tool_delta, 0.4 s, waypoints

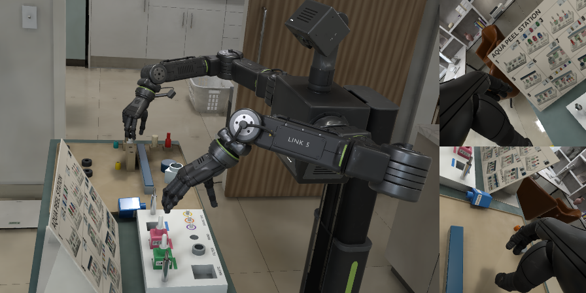R -195 674 1617, -1 100 0, -46 0 -89, 36, tips 13 15 105, 20 63 105, 5 64 105, -8 34 55, -18 33 50. L 0 546 972, 0 100 0, 97 0 23, 81, tips 13 10 103, 18 -89 104, 3 -90 105, -11 -90 102, -24 -88 86. Base. Camera 836, 4 39 92, 99 -11 0

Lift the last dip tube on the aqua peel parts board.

R412401522501500500501t500500500i500500500m500499500r500500500l500500499 L500500500 B500500500
